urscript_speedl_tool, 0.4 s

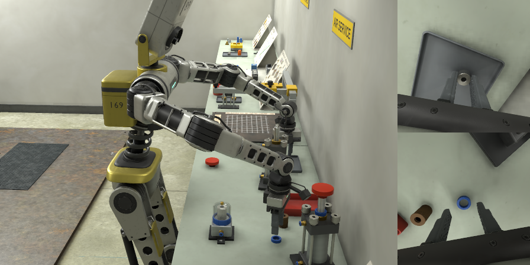R 241 811 1382, 0 100 0, -38 0 -92, 50. L 365 836 1995, 0 100 0, 100 0 7, 24. Base. Camera 865, 0 34 94, 100 0 0

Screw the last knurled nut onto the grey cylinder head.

speedl(in_tool([0.000, 0.000, 0.000, 0.00, 0.00, 0.00]), a=5) # right
rq_move(140) # right
speedl(in_tool([-0.002, -0.001, -0.037, 0.01, 0.00, -0.30]), a=5) # left
rq_move(255) # left
set_base([0.000, 0.000, 0.000])
